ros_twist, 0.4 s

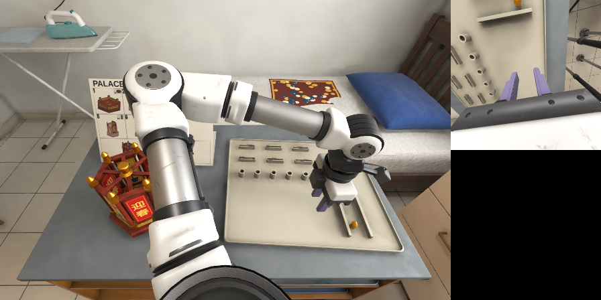R 538 -238 146, 0 0 -100, -100 -3 0, 32. Base. Head 0 47. Camera 250 0 645, 68 0 -73, 0 -100 0

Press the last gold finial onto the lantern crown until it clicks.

twist: {linear: {x: -0.011, y: -0.228, z: -0.083}, angular: {x: 0.00, y: 0.01, z: -0.09}}
gripper: {position: 0.032}
cmd_vel: {linear: {x: 0.000, y: 0.000}, angular: {z: 0.000}}
head: {pan: 0.00, tilt: 0.00}
